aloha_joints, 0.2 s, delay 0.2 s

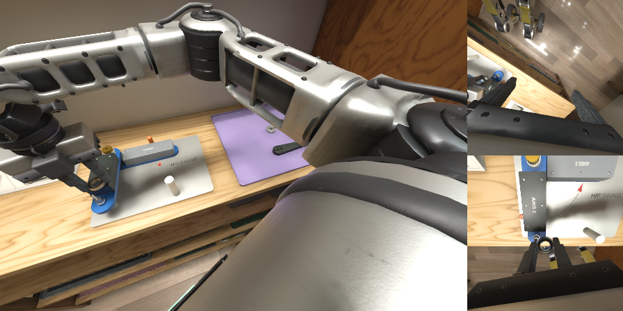R joints 95 5 -92 82 -85 90 87, 430 48 134, 0 -1 -100, -16 -99 1, 31. L joints 3 126 27 112 135 -99 34, 300 310 353, 0 0 -100, 0 100 0, 110. Torso joints 365. Base. Head -42 50. Camera 97 -52 433, 48 -43 -77, -67 -74 0
[0.047, 2.201, 0.480, 1.959, 2.360, -1.732, 0.601, 1.00, 1.662, 0.082, -1.606, 1.432, -1.478, 1.564, 1.513, 0.28, 0.365, 0.000, 0.000, 0.000, -0.734, 0.873]

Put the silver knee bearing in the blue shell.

[0.049, 2.199, 0.479, 1.960, 2.360, -1.733, 0.601, 1.00, 1.639, 0.002, -1.624, 1.359, -1.496, 1.540, 1.576, 0.19, 0.365, 0.000, 0.000, 0.000, -0.733, 0.872]
